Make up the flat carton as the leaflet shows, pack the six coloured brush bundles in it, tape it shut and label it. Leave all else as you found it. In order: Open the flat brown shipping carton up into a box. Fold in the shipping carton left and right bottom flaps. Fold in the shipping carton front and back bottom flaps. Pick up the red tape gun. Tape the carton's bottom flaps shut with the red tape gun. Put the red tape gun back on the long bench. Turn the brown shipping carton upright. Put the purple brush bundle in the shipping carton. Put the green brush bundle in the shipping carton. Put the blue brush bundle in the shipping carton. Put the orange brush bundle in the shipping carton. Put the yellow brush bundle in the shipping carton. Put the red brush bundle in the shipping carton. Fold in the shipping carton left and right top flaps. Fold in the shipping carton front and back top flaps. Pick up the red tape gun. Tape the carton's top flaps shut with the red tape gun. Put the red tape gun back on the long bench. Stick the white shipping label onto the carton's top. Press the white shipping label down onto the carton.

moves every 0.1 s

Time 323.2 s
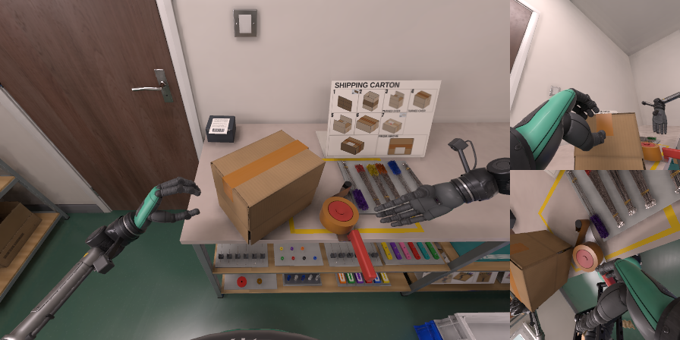C546 R587610328403508476500595532096t515488623i521606624m504606625r488607622l472604602e623557251 L464606324595522523492587451036t515479624i521428625m504428625r488427622l472426609e407593226 E500545

R474498537499492510500 L501527487506494488500
R470497540499491510500 L500527488506494488500e534516498
R471497538500492509500 L500526490506494488500
R481498524500496506500 L500516494504496493500
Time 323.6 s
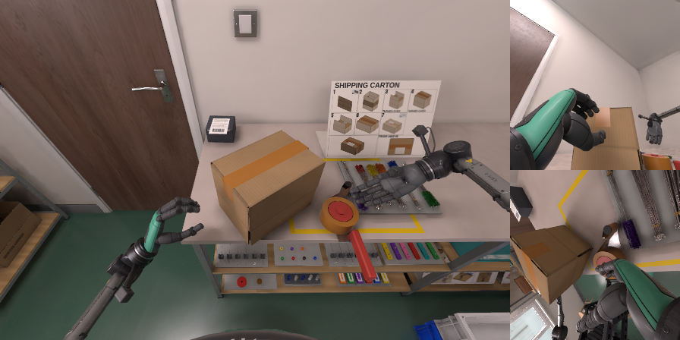C546 R575608344407494464482594529096t515488623i521606624m504606625r488607622l472604602e607566273 L464616319594502533512590459036t515479624i521428625m504428625r488427622l472426609e420600224 E500545

R493500508500499502500
L500499500
hold
hold
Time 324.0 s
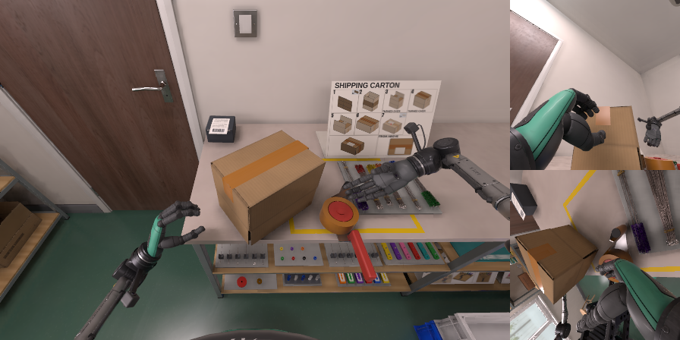C546 R574608346407492463480594529096t515488623i521606624m504606625r488607622l472604602e604566276 L465617319594500534514591460036t515479624i521428625m504428625r488427622l472426609e422601225 E500545

hold
hold
R500500499 L500500500
hold
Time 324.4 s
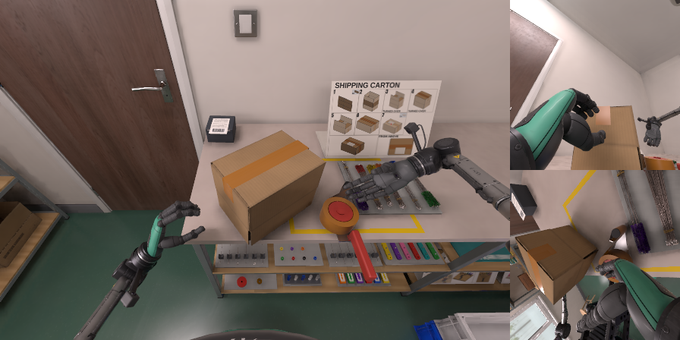C546 R574608345407492464480594529096t515488623i521606624m504606625r488607622l472604602e605566276 L465618319594500534514591460036t515479624i521428625m504428625r488427622l472426609e422601225 E500545

hold
hold
L500500500
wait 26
Rt511505502i501505498m500502500
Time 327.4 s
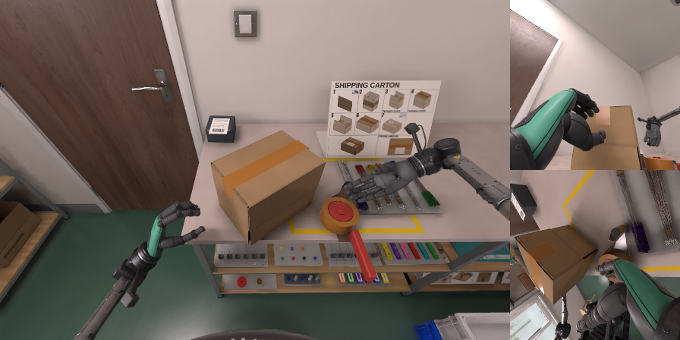C546 R574608345407492464480594529096t515488623i521606624m504606625r488607622l472604602e605566276 L465618319594500534514591460036t515479624i521428625m504428625r488427622l472426609e422601225 E500545

Rt541530500i502512495m500512498r499506498l500501499
Rt559561485i504527484m500525494r498516494l497505497
Rt547585464i505534474m500535486r497525488l493510493
Rt505588453i504523481m500530484r496531478l490515487
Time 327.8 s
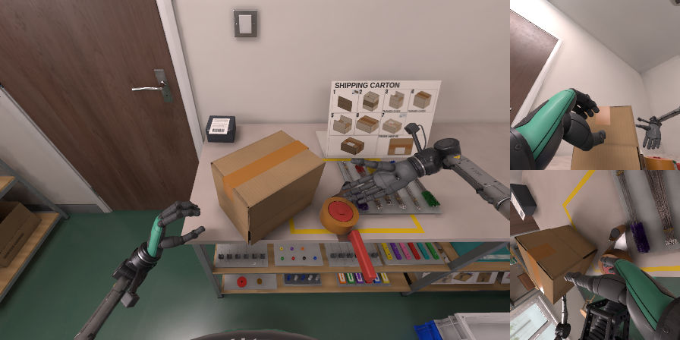C546 R574608345407492464480594529064t580558602i525636606m504637616r485627613l467612597e605566276 L465618319594500534514591460036t515479624i521428625m504428625r488427622l472426609e422601225 E500545

Ri502512488m500521484
Rt482528484m500508493r498509492l495508491
Rt491506498i498499501m500498501
Rt494491507i492472520m499469517r500484513l498501498
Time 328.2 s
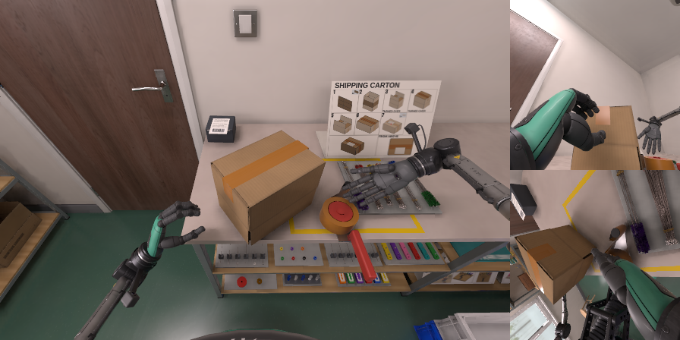C546 R574608345407492464480594529027t561600577i525638603m504647608r483641601l461620589e605566276 L465618319594500534514591460036t515479624i521428625m504428625r488427622l472426609e422601225 E500545

Rt489477512i491437528m500418511r503439519l503469516
Rt479463509i493419518m501405476r506406491l512431505
Rt469455498i498442505m503429453r507418458l516423475
Rt475467493i501465496m502472458r504458448l512451456
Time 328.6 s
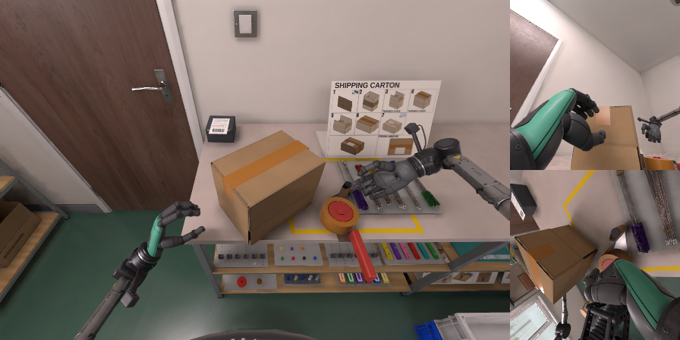C546 R574608345407492464480594529000t534559585i517557627m506546585r489542586l472543584e605566276 L465618319594500534514591460036t515479624i521428625m504428625r488427622l472426609e422601225 E500545

Rt483479494l506485467
Rt493492498i500496499m500499494l503499489
Rt497497499i500497499m500500498r500500497l501500496
Rt498498499i500498499 B503494507
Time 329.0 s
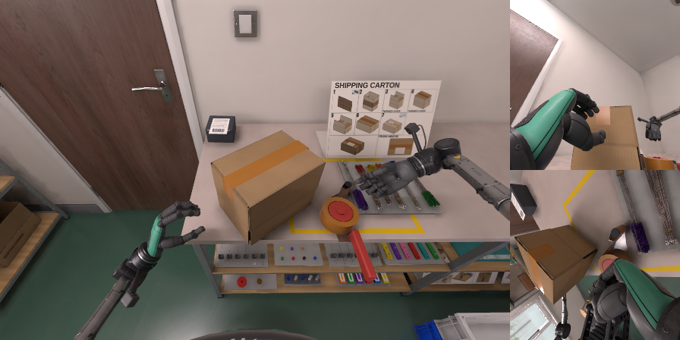C546 R574608345407492464480594529000t523545581i517549625m506544574r490540567l478538561e605566276 L465618319594500534514591460036t515479624i521428625m504428625r488427622l472426609e422601225 E500545

B508483522
Rl500500499 B515470540
B521460554
B526453563
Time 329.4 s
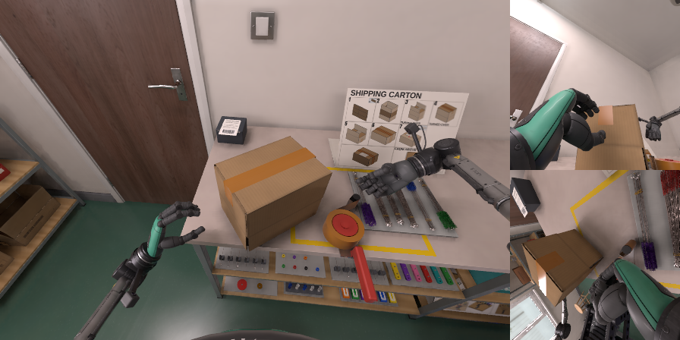C546 R574608346407492464481594529000t522544580i517548624m506544574r490540566l478539560e604566273 L465618319594500534514591460036t515479624i521428625m504428625r488427622l472426609e420601226 E500545

B527451566
B525453562
B521461552
L497500499500500499500 B515472538
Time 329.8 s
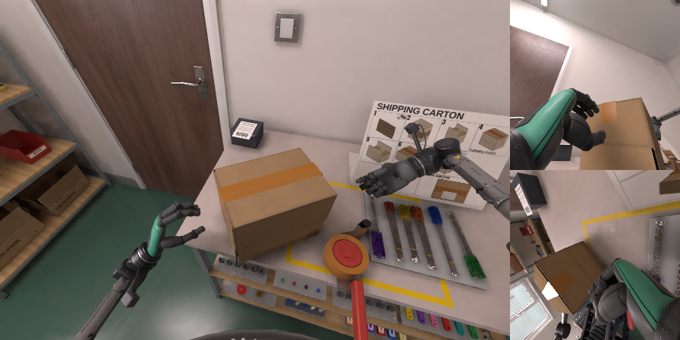C546 R573609345407491464480594529000t522544580i517548624m506544574r490540566l478538560e603566273 L464618319594501534514591460036t515479624i521428625m504428625r488427622l472426609e419601224 E500545

B507486520
R496497498
L496499497
hold
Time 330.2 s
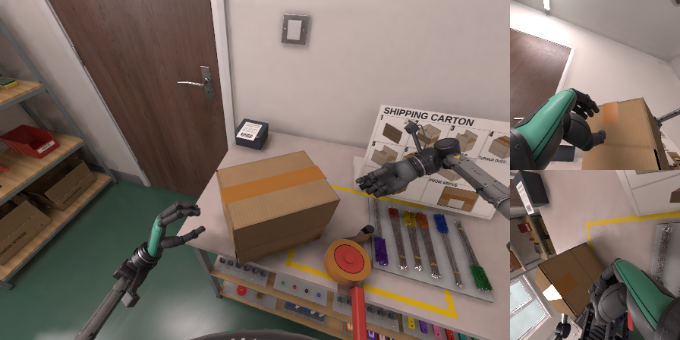C546 R574608345407492464481594529000t522544580i517548624m506544574r490540566l478539560e606566276 L465618319594500534515591460036t515479624i521428625m504428625r488427622l472426609e423601225 E500545

hold
hold
R487509504 L508500504
R470516506500501500500 L513499506500501500500
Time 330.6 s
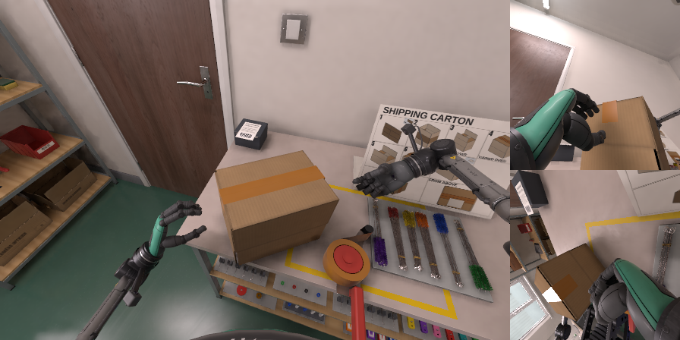C546 R570611346407492464480594529000t522544580i517548624m506544574r490540566l478538560e604567276 L466618320594500534514591460036t515479624i521428625m504428625r488427622l472426609e422601225 E500545

R464519506500502500500 L514499507500502500500
R469516505 L514499507
R475512504500502500500 L514500506500501500500
R478509503 L515500506500501501500
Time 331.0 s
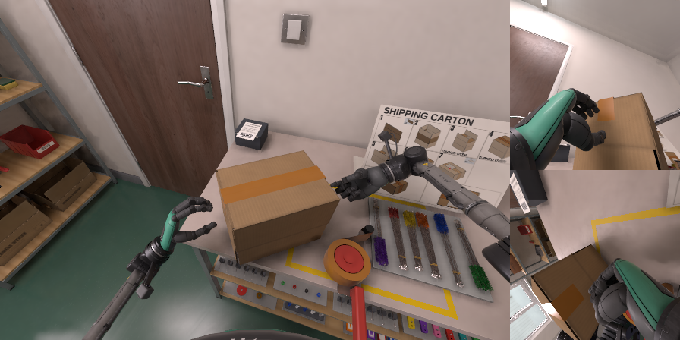C546 R558617348406492466481594529000t522544580i517548624m506544574r490540566l478538560e600571276 L473618323595500532514591460036t515479624i521428625m504428625r488427622l472426609e425602228 E500545

R482506502 L513499505
R483503500 L512499504
R486502498 L510500503
R490501497 L509500503
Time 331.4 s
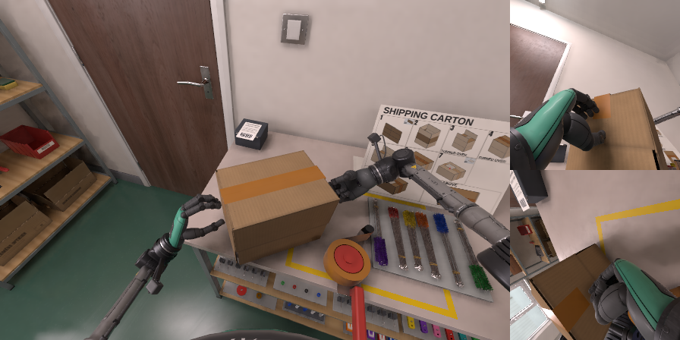C546 R551618348406492466481594529000t522544580i517548624m506544574r490540566l478538560e599573276 L477618324595501531513591460036t515479624i521428625m504428625r488427622l472426609e427602230 E500545

R495500498 L506499501
hold
R500500500 L500500500
hold
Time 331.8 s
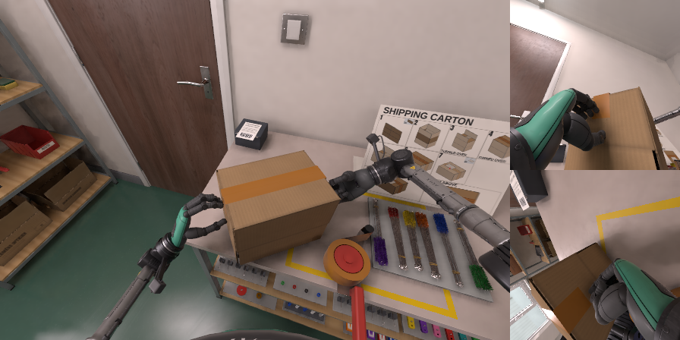C546 R550618348406492466481594530000t522544580i517548624m506544574r490540566l478538560e599574275 L478617325595501531513591460036t515479624i521428625m504428625r488427622l472426609e427603230 E500545

hold
R498498500
R497497500 L500499499
R496496499
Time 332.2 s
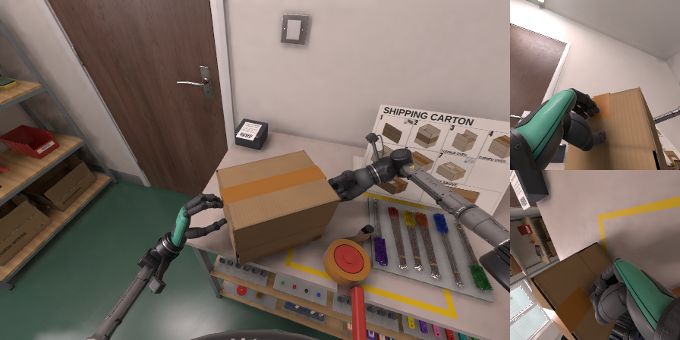C546 R550618348406492466481594529000t522544580i517548624m506544574r490540566l478538560e599574275 L478617325595501531513591460036t515479624i521428625m504428625r488427622l472426609e427603230 E500545

R495497499
R496498499 L501499500
R497499499i499503501 L502499501
R496499499 L504500501
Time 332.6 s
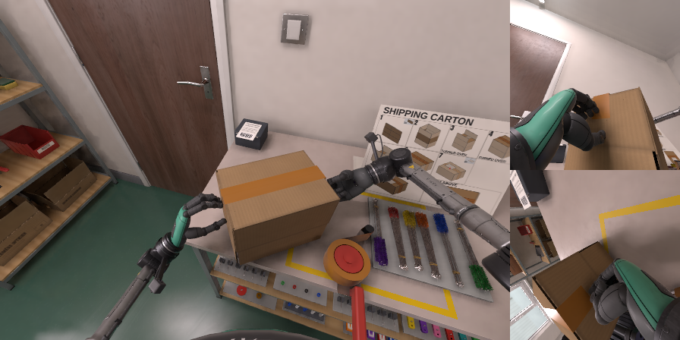C546 R549617348406492467481594530000t522544580i517548624m506544574r490540566l478538560e600574274 L478617325595501532513591460035t515479624i521428625m504428625r488427622l472426609e427603230 E500545

R495499499 L505500501
R495499498i500502501
hold
Ri500501501
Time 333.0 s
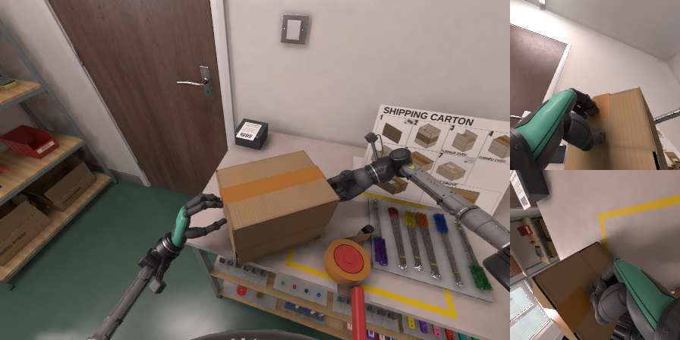C546 R549617347406492467482594530000t522544580i518547624m506544574r490540566l478538560e600574274 L478617325595500532513591460035t515479624i521428625m504428625r488427622l472426609e427603230 E500545

Ri499500500
R495498499i500501500 L504499501
R495494499 L504495501
R496490499 L504491500m500499501
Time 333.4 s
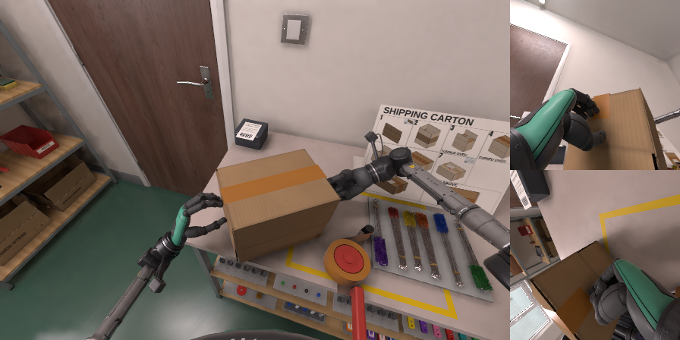C546 R548616348406492467482594530000t521543580i518544623m506544574r490540566l478538560e600574274 L478616325595500532513591460035t515479624i521429625m504428625r488427622l472426609e427603230 E500545

R496487498i499505502 L504488500
R496486498i499506502 L503488501i500498501
R495486498500500501500 L503487501500501500500
R495487499i499504501 L504487502502501501500
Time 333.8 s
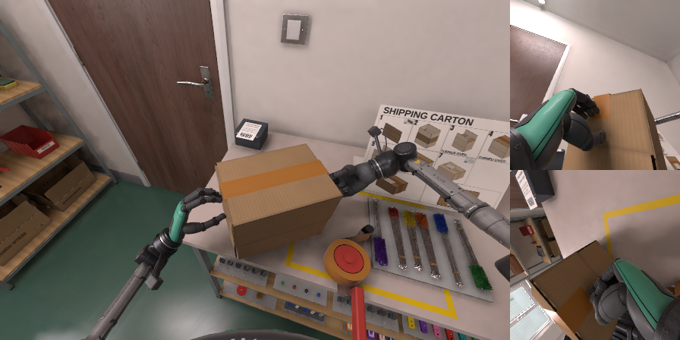C546 R548611347406492468482594530000t522544580i518546624m506544574r490540566l478538560e603572272 L478611325595500531513591460035t515479624i521428625m504428625r488427622l472426609e426602228 E500545

R495487499i499504501 L503487502506501503500
R495487499500500500500 L503488503511501504500m499499500
R496489499 L503491502513501505500
R496493499i499505502 L504494502514502505500i500498500
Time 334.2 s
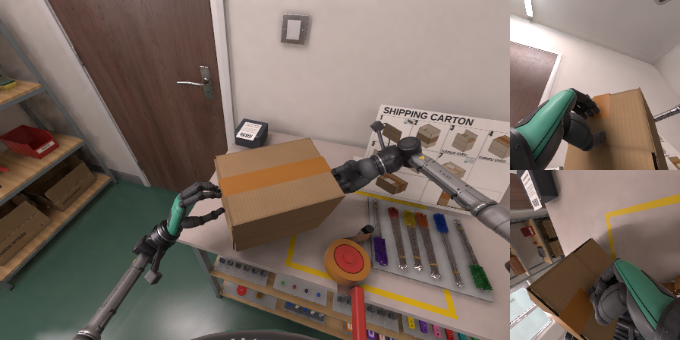C546 R548607348406492468482594530000t522543580i518545624m506544574r490540566l478538560e605571271 L478607326595500530508596474036t515479624i521428626m503427625r488427622l472426609e425602231 E500545

R496496499500500501500i499506502 L503497502514502505500m500499500
R496497499 L503499503514501505500
Ri499507502 L503499502514501505500
R496498498500500500500 L503499502514501504500
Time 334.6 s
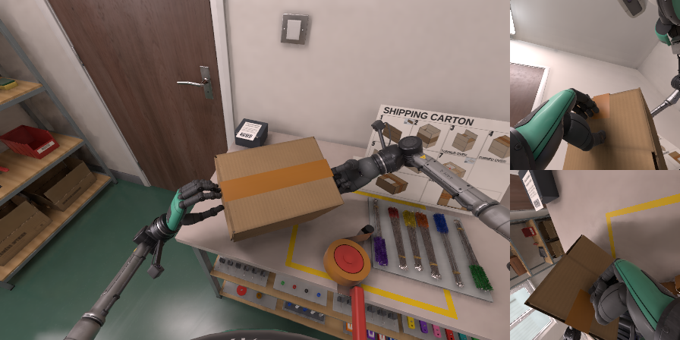C546 R548606348405492469482594530000t522544580i517547624m506544574r490540566l478538560e605571271 L478606326596500529502600494036t515479624i521428625m503427625r488427622l472426609e425602237 E500545

R496498498 L503499502514501504500t500500501
R496498499500501501500i498506502 L503498503514501504500m501500501e505499515
L503498503514501504500
L503499503514501504500
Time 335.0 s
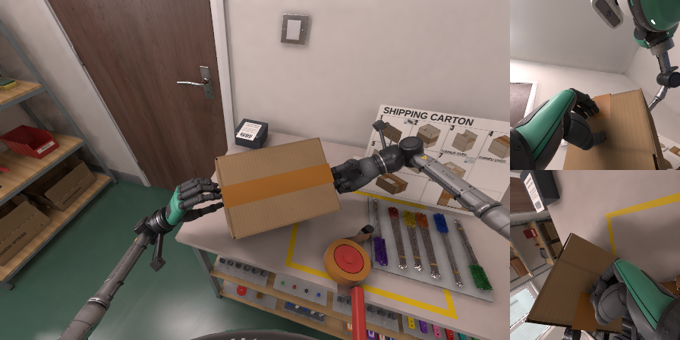C546 R548606348405491470482594530000t522544580i517548624m506544574r490540566l478538560e606571270 L478606327596500528496599514037t515480625i521427626m504428625r488427622l472426609e425601243 E500545

R496499498500500500500 L504499503514501504500i500501500m500499500
R496498498 L503498503514501504500t500498500
R496498498500500500500 L503498502514501504500
Ri499506502 L503498502514501503500
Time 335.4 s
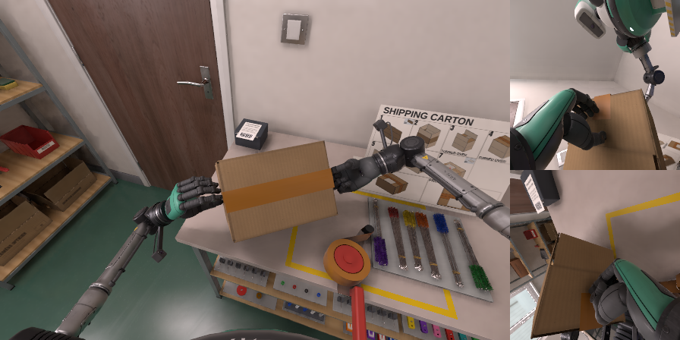C546 R548605348405492471483594530000t522544580i517548625m506544574r490540566l478538560e606571270 L478606328596501527490594533038t515480625i521427626m504428625r488427622l472426609e425600249 E500545

R496499498500500500500 L503499502514501503500t500497499i500501500
Ri499505501 L503498503514501503500
R496499499500500501500i499503501 L503498502509501502500t500497499
Lt500497500
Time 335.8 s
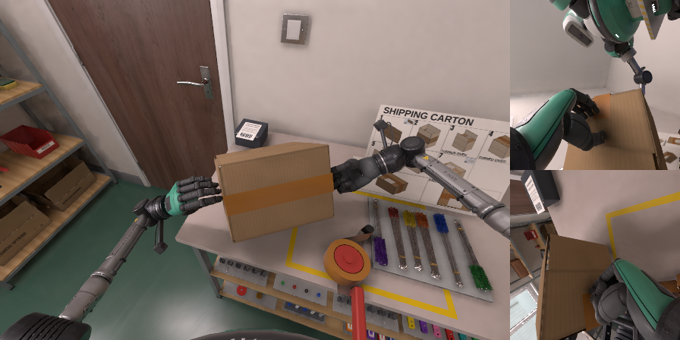C546 R548605348404491472483594530000t522544580i517548625m506544574r490540566l478538560e607571269 L477606329596501527487588546037t515479624i521428626m504427625r488427622l472426609e425598253 E500545

hold
Lm500501500
hold
Ri499504501
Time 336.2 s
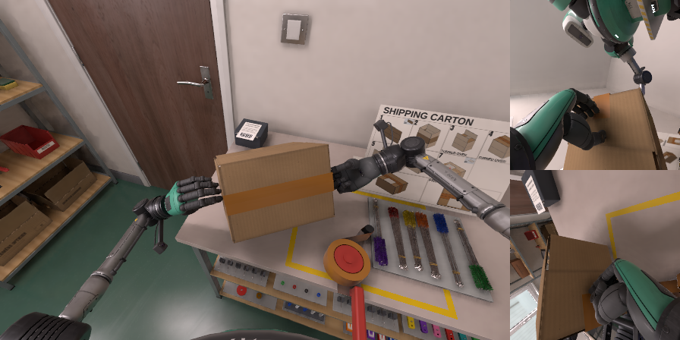C546 R548605348404491472483594530000t522544580i517548625m506544574r490540566l478538560e607571269 L477606329596501527487588546035t516478624i521428626m504428625r488427622l472426609e425598254 E500545

Lt499498499
R497500498500500500500i499504501 L503499501505501501500
R497499499i499502501 L503499502511501502500
Ri499503501 L503499503514501503500m500499500
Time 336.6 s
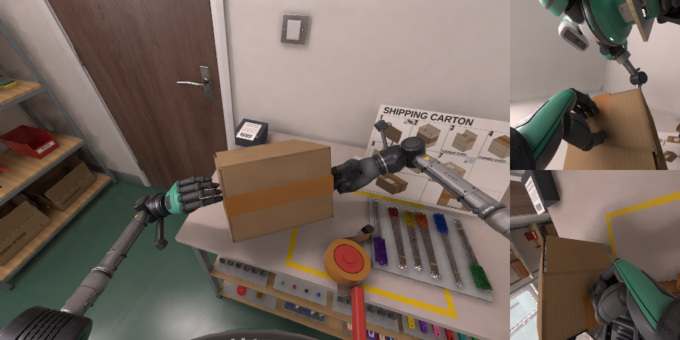C546 R548605348404492473483594531000t522544580i517548625m506544574r490540566l478538560e607571269 L478606329597500526485582555035t515478624i521428625m504428625r488427622l472426609e425598255 E500545

R496498499500500500500 L503499502514501503500t499498500
Ri499502501 L502498502514501503500
L502498503514501503500
R497499499500501501500i499503501 L502498503514501503500t499499501
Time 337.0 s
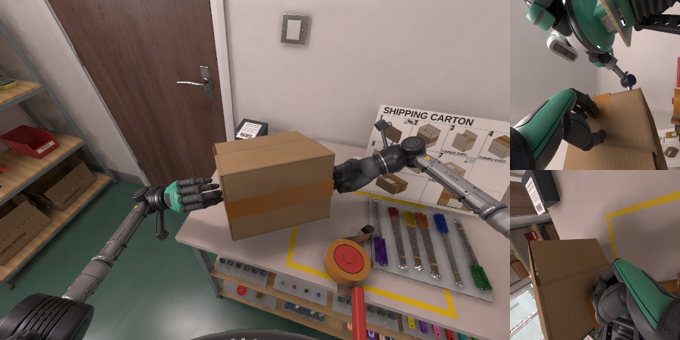C546 R548605348404492473483594531000t522544580i517547624m506544574r490540566l478538560e607571269 L477605330597500525482569570035t515478624i521428625m504427625r488427622l472426609e424596260 E500545

Ri499505501 L502498503515501504500
R497498499 L502498502515501504500t498499501
R497498499500500500500 L502498502515502503500
L502498502514502503500e495493510
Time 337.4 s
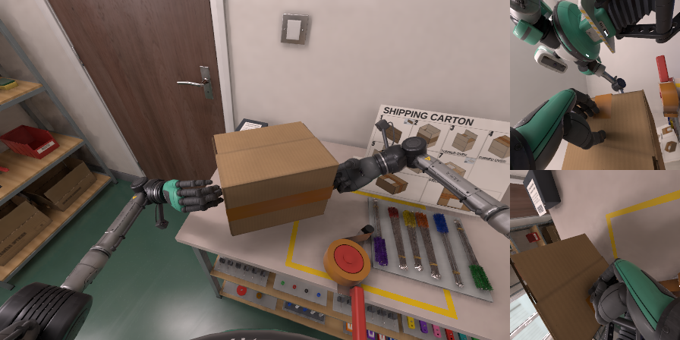C546 R548604348404491474483594531000t522544580i518546624m506544574r490540566l478538560e607571268 L477605331597500524480553583036t514478625i521428625m504427625r488427622l472426609e423594263 E500545

R497499499500501500500 L502499503514501503500
R497501499i499507502 L502501502514501503500t499499499
R497504498 L503503502515502502500t500499499e496494508
R497505498500500500500i498507502 L503504502515502503500
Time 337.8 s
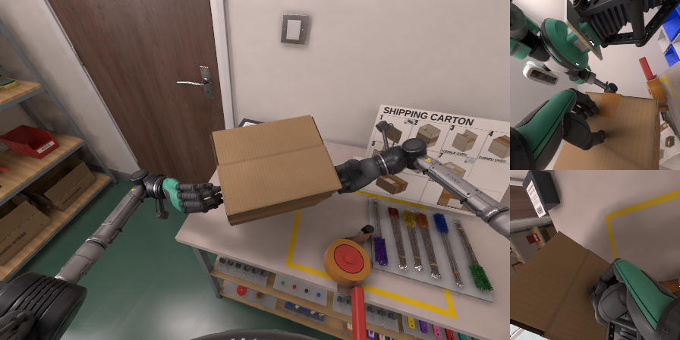C546 R548605348403492475484594531000t522544580i517546624m506544574r490540566l478538560e608571268 L477606332597500523479534592035t514478624i521428625m504427625r488427622l472426609e420591266 E500545

R497505499i498508502 L502505502515501503500e494493508
R497505499 L502505502514501503500
R497505499500501500500 L502505502514502503500m500501500
R497506499i498508502 L502506502514502503500t499500500
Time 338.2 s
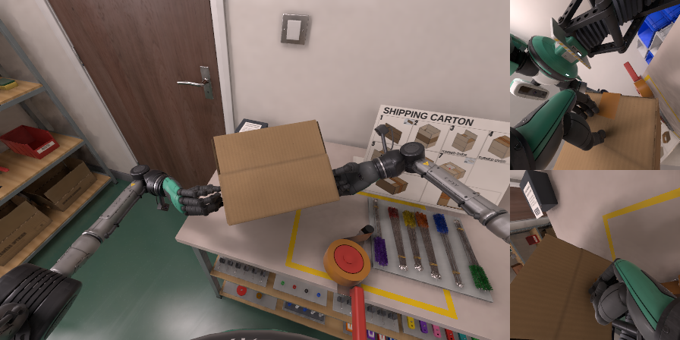C546 R548608348403492477485594531000t522544580i517548624m506544574r490540566l478538560e607572267 L477609332598500522479514597035t515478624i521428625m504428625r488427622l472426609e418589268 E500545

R498506499 L503506502515501503500t500501500
R497506498 L502505502515501503500e493494504
R497506498500500501500 L502505502514502503500m500499500
R497506499i499505501 L501505503514501503500
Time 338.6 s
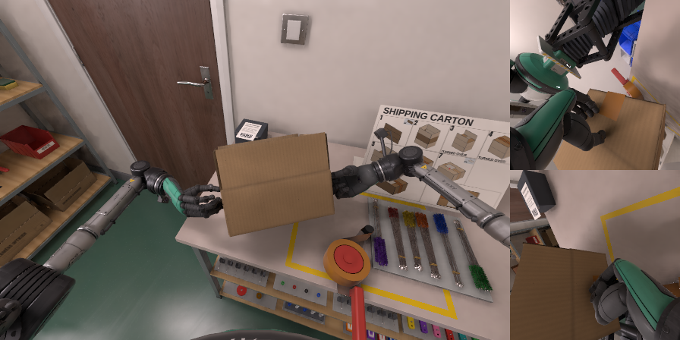C546 R548611348403491477484594531000t522544580i517551625m506544574r490540566l478538560e607573267 L477611333598500520480494598035t515479624i521428625m504428625r488427622l472426609e416587269 E500545

R497506499500501500500i499504501 L502506503515501503500m500499501
R497505499i499503501 L502505503515501503500
R498505499i499503501 L503504502515501502500
R497506499i500501500 L503505502514501502500t499500501
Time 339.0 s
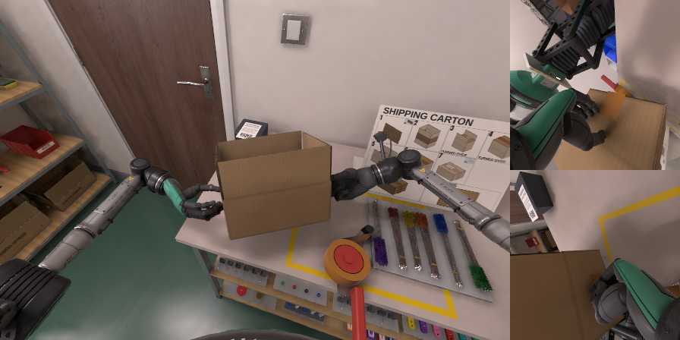C546 R549613348403492479485594532000t522544580i517552626m506544574r490540566l478538560e606573267 L477614334598499519481473594035t515479624i521428625m504428625r488427622l472426609e415587268 E500545

R496506499500500501500 L502506503514501503500m499499501
R496506499500501501500i499502500 L502506503514501503500
R497505500500501500500i499505502 L502505503515501503500
R497505500i499501501 L502506502515501503500
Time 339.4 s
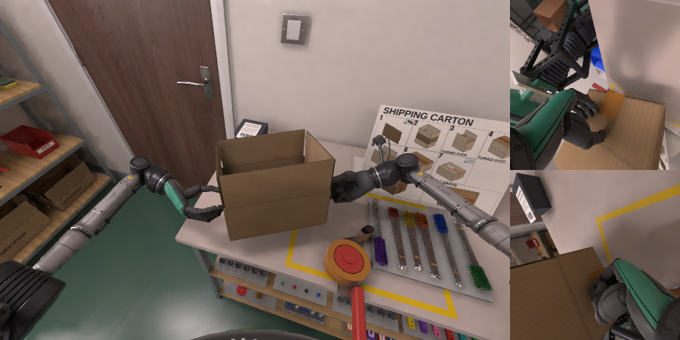C546 R549616348402492480486594532000t522544580i517551625m506544574r490540566l478538560e606574267 L476616335598500518484453587035t515478625i521428625m503428626r488427622l472426609e413586267 E500545

R496505500500500500500 L503505502515501502500
R496506499i500498499 L503506502514501502500
R496506499 L503505503514501503500t500501500m501499500
R496506499500501500500 L502505502514501503500t500502500
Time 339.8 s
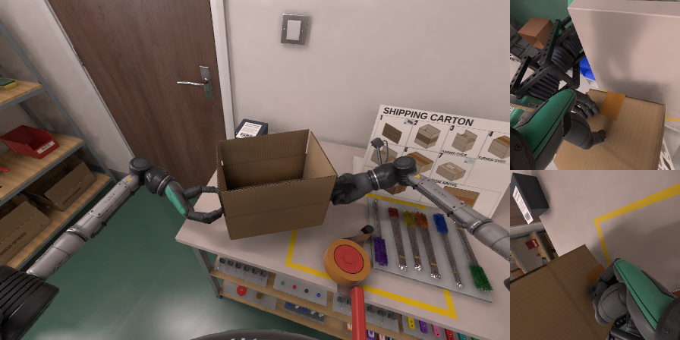C546 R548619348402492480486594532000t522544580i518545624m506544574r490540566l478538560e604575267 L476619336599500517487436576035t515478625i521428625m504428626r488427622l472426609e412586266 E500545

R497506499i499503501 L502505502515501502500
R497507499 L502506502515501502500m500499500
R497508499i499504501 L502507502515501503500t499502500
R497509499i499504501 L502508501514500503500m500498500
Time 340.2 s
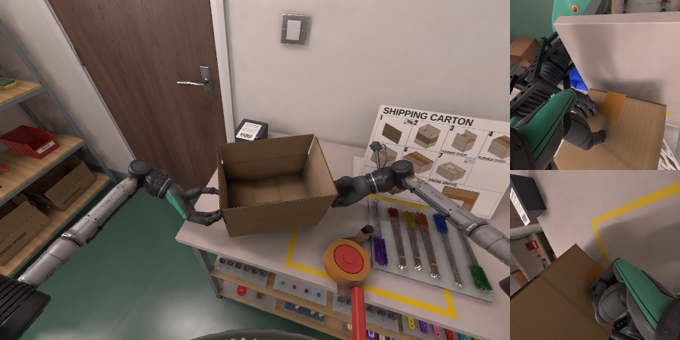C546 R548622348402492481486594532000t522544580i518546624m506544574r490540566l478538560e604576267 L476622337599500516490422561035t515479625i521428625m504428625r488427622l472426609e410587263 E500545

R497511498i499504501 L503511500514500502500
R497512498 L503511500515500502500
R497512498 L502512500514500502500
R497511499i499505502 L502511500510500502500t500502500
